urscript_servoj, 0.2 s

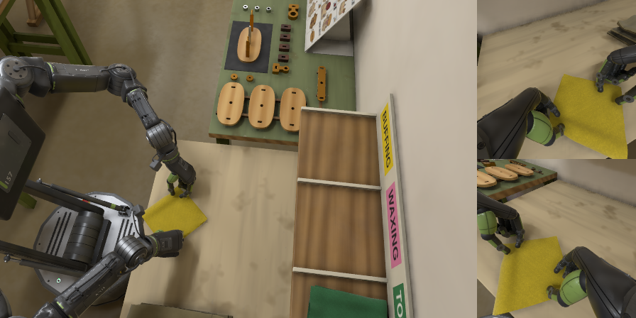R joints 76 41 -95 97 73 -44 57, 495 -76 21, -29 36 -89, 95 23 -21, 16, tips 15 25 124, 15 68 125, 6 43 74, -10 40 66, -21 39 59. L joints 50 34 -60 98 55 -68 60, 496 62 16, -28 -40 -87, -96 7 28, 5, tips 15 -32 123, 17 -60 123, 6 -44 68, -10 -40 61, -21 -40 54. Torso joints 385. Base. Camera 760 -387 1145, -6 47 -88, 99 12 -1
servoj([1.3217, 0.7223, -1.6569, 1.6935, 1.2682, -0.7693, 0.9922]) # right
rq_move(213) # right
set_thumb([0.015, 0.025, 0.124]) # right
set_index([0.015, 0.068, 0.125]) # right
set_middle([0.006, 0.043, 0.074]) # right
set_ring([-0.010, 0.040, 0.066]) # right
set_little([-0.021, 0.039, 0.059]) # right
servoj([0.8813, 0.5918, -1.0467, 1.7017, 0.9607, -1.1893, 1.0490]) # left
rq_move(242) # left
set_thumb([0.015, -0.032, 0.123]) # left
set_index([0.017, -0.060, 0.123]) # left
set_middle([0.006, -0.044, 0.068]) # left
set_ring([-0.010, -0.040, 0.061]) # left
set_little([-0.021, -0.040, 0.054]) # left
set_torso([0.385])
set_base([0.000, 0.000, 0.0000])

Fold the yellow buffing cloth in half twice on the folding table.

servoj([1.3007, 0.7565, -1.6583, 1.7996, 1.1190, -0.8032, 1.2106]) # right
set_index([0.014, 0.068, 0.126]) # right
servoj([0.8959, 0.5843, -1.0518, 1.6602, 1.0266, -1.1736, 0.9274]) # left
rq_move(233) # left
set_thumb([0.015, -0.031, 0.123]) # left
set_index([0.016, -0.064, 0.125]) # left
set_middle([0.006, -0.043, 0.068]) # left
set_ring([-0.010, -0.041, 0.060]) # left
set_little([-0.020, -0.040, 0.055]) # left
